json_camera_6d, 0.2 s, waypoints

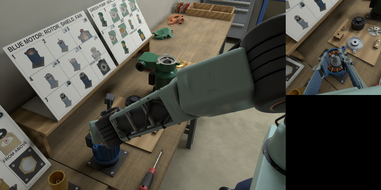R -135 114 763, -25 14 96, 94 -22 28, 32. Camera 719, -1 -79 -61
{"arm": {"position": [-0.135, 0.114, 0.763], "rotation": [-0.246, -0.966, 0.079, 0.935, -0.215, 0.281], "gripper": 0.032}}

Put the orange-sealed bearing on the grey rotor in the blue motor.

{"arm": {"position": [-0.134, 0.084, 0.777], "rotation": [-0.211, -0.973, 0.089, 0.953, -0.185, 0.240], "gripper": 0.046}}
